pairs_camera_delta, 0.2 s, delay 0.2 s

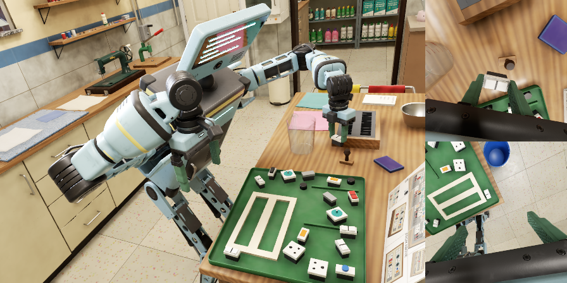R -27 73 755, 16 86 48, -59 47 -66, 110. L 478 -18 1209, 17 87 47, 51 33 -79, 44. Base. Camera 757, -16 -86 -48

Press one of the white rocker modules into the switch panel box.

R: position x=+0 y=+0 z=+0 | L: position x=+65 y=-49 z=+67 rotation rx=-1.1 ry=-7.9 rz=-4.7 grip=-10 | base forward=+0 left=+0 turn_left=+0.0
